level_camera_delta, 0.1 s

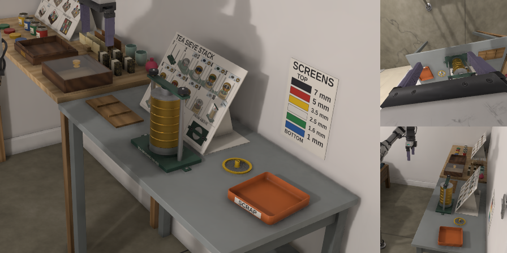R -209 497 1447, 0 100 0, -60 0 80, 110. Base. Camera 959, 2 46 89, 100 -5 0

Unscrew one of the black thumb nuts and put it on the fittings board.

R503502501500500500500 B531484500
